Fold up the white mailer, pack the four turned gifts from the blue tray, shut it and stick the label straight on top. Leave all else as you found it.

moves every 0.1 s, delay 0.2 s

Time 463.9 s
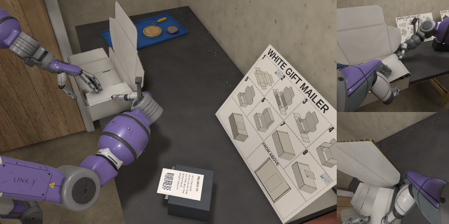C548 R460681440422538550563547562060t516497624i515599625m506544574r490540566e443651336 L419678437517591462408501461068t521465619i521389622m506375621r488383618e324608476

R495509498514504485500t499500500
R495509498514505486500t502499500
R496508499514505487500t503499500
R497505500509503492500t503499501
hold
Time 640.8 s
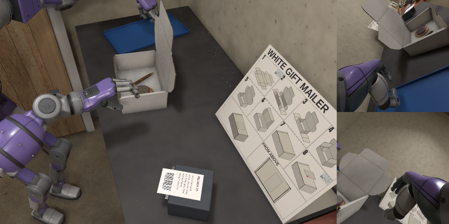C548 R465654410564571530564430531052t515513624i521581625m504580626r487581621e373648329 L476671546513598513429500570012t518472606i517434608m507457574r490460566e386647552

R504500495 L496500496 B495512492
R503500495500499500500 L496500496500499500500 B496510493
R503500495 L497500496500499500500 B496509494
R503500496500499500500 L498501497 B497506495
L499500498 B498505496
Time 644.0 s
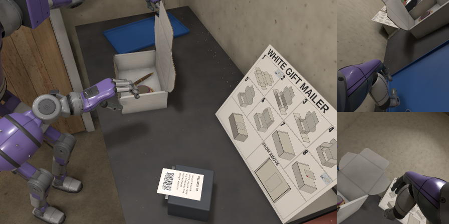C548 R465654410564571530564430530052t515513624i521581625m504580626r487581621e370649332 L485674572518597518429500570012t518472606i517434608m507457574r490460566e394648562

L511503535504499497500
L506500520
hold
hold
hold
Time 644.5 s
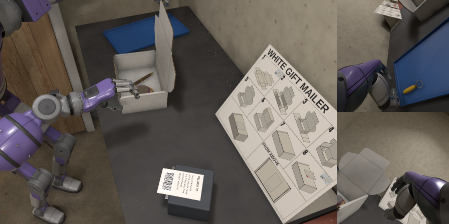C548 R465655410564571530564430530052t515513624i521581625m504580626r487581621e370649332 L491676591523595523429500570012t518472606i517434608m507457574r490460566e404638561

L500515499t500502500i500498500
L500530498
L500539498
L501535499500501500500
L501527499
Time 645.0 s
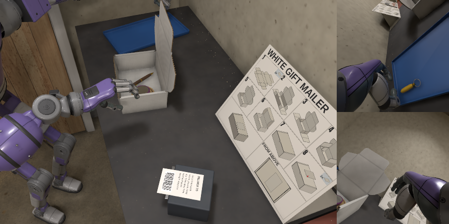C548 R465655410564571530564430530052t515513624i521581625m504580626r487581621e370649332 L491681591523595523428500570014t518473606i517432608m507457574r490460566e404641561

L501519500
L500516500
L501514500
L501509500
Lt500501501
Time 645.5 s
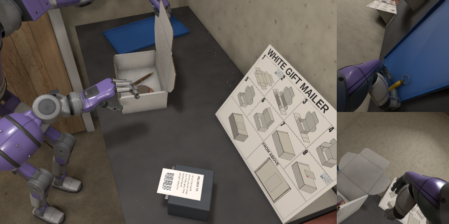C548 R465655410564571530564430530052t515513624i521581625m504580626r487581621e370649332 L491695591523595523429500571015t518474606i517432608m507457574r490460566e406646558

hold
hold
Lt501498501i500503500
Lt501496500i500505500
hold
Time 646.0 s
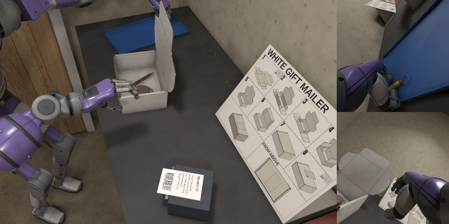C548 R465655410564571530564430530052t515513624i521581625m504580626r487581621e370649332 L492695590522594524429499570015t517474606i517432608m507457574r490460566e406646557

Lt501496500i501505500
Li500505500
Lt501497501i500505500
Lt501496500i500505500
Lt502496500i501505500
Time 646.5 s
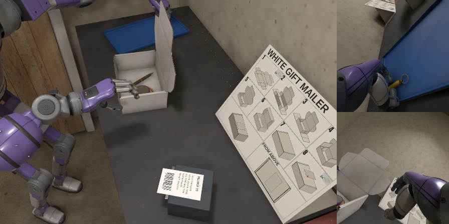C548 R465655410564571530564430530052t515513624i521581625m504580626r487581621e370649332 L492695591522594524429499570009t516471606i518439608m507457574r490460566e406646558

Lt502496500i501505500
Lt502496500i501505500
Lt502495500i501505500
Lt502498499i500502499r500500499
Lt502496498i501504497m500500497r500500497
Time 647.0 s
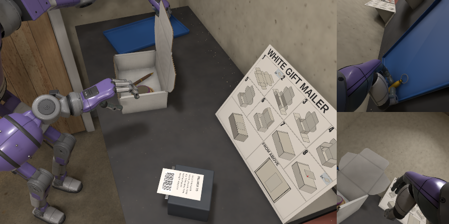C548 R465654410564571530564430530052t515513624i521581625m504580626r487581621e370649332 L492695591523594524429499570002t516468607i519445608m507457574r490460566e406646557

Li500504497
Lm500500497r500500497
Lt501498498m500500497r500500497
hold
Lm500500497r500500497
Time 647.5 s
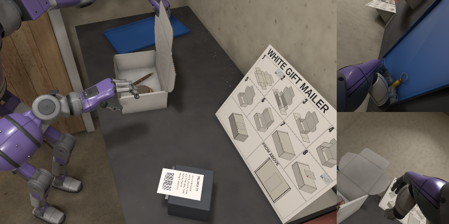C548 R465655410564571530564430530052t515513624i521581625m504580626r487581621e370649332 L492695591523594524429499571001t517466606i518444608m507456571r490459563e406646557

hold
Lm500500497r500499497
hold
hold
Lt501498499m500499498r500499499
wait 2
L499502500
L500499500
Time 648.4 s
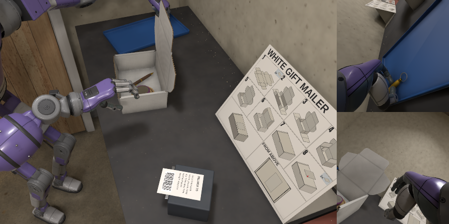C548 R465654410564571530564430530052t515513624i521581625m504580626r487581621e370649332 L492695591523594524429500571002t517466606i518444608m507455565r490458557e406647557

L500495500
L500491501
L500485501t500498499i501504498
L500481501t500497499
L500485500t500499501i500499502m499501509r500502508
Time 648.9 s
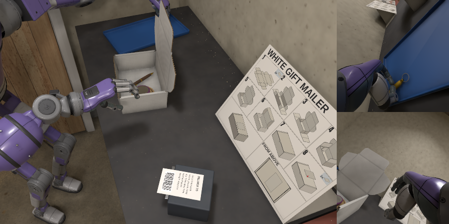C548 R465655410564571530564430530052t515513624i521581625m504580626r487581621e370649332 L492693591523595523429500570000t517465605i519448606m507455564r490458557e406646558

Lt500496501i499500502m499501510r500502509
Lt500496501
Lt500495500i500501500
Lt500501500i499496500
L501499498t500508501i499490499
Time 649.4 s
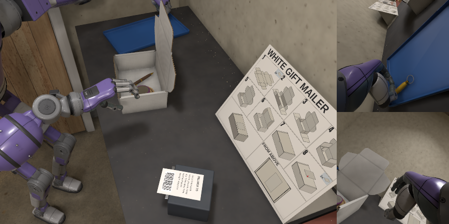C548 R465655410564571530564430530052t515513624i521581625m504580626r487581621e370649332 L492688591523595523429500570000t517461606i519448608m506457574r490460566e405644559

L503499496t500513500i498486499
L503498495t500516501i498483500
L504498495t499517500i498483500
L503498495t498515507i498483508
L504499494t497516513i498483516
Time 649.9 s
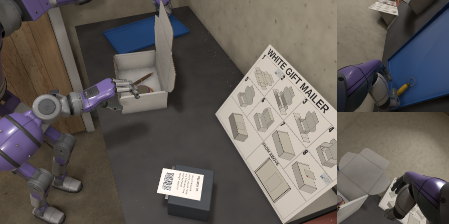C548 R465655410564571530564430530052t515513624i521581625m504580626r487581621e370649332 L493688589523595523429500571016t517475607i517431608m506456574r490460566e405644559

L503499494t498514516i499488516
L503498494t501509510
L502497495t502505504i500498502
L503498496t501502501i500499500
L502503497t501501500i500499500
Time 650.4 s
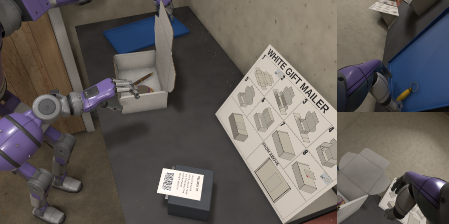C548 R465655410564571530564430530052t515513624i521581625m504580626r487581621e370649332 L494687586523595523429500571047t515496624i515410625m506456574r490460566e405644559

L500510498t499501500
L499515499
L500515499
L504511496
L508505493
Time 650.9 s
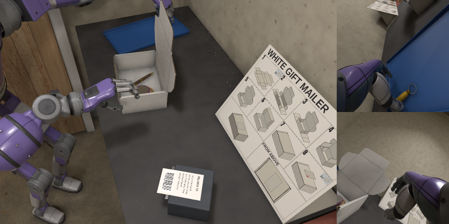C548 R465655410564571530564430530052t515513624i521581625m504580626r487581621e370649332 L495691585523595523429500571049t515497624i515409625m506456574r490460566e405646558

L510501492
L510501492
L510500492
L509499491
L504495494
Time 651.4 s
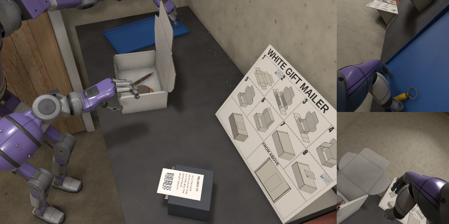C548 R465655410564571530564430530052t515513624i521581625m504580626r487581621e370649332 L499693582523595523429500570049t515497624i515409625m506456574r490460566e408647556

L498490501
L491485512
L488482520
L491487517
hold
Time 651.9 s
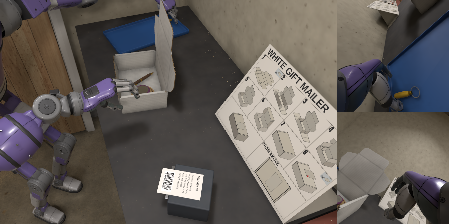C548 R465655410564571530564430530052t515513624i521581625m504580626r487581621e370649332 L498688583523595523429500570049t515497624i515409625m506456574r490460566e409646556

hold
hold
L499503500500502500500t500499499i500502497
L499507500500505500500t500495495i500508489
L499509499500507500500t500489487i501512483
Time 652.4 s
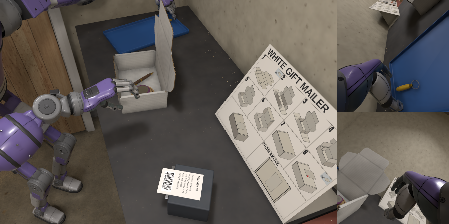C548 R465655410564571530564430530052t515513624i521581625m504580626r487581621e370649332 L497686586523595523429500571049t515497624i515409625m506456574r490460566e408644557

L499509499500508500500t500489484i501510486
L498508499500508500500t501490487i502510492
L499508499500507500500t501489493i501510498
L499511499t501490498i501505500
L500513500t500496499i500504500
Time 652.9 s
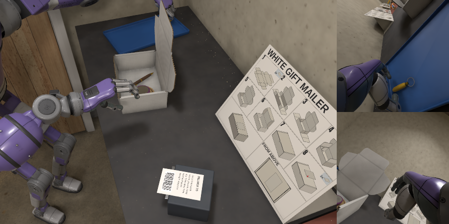C548 R465655410564571530564430530052t515513624i521581625m504580626r487581621e370649332 L496690586526595520439500579027t516483608i516426608m506456574r490460566e412643555

L500515500
L501513500t500501500i500502500
L500509499t500499500
L500503499500501500500t501500500i500502499
Lt501495499i501506498m500500498r500500498
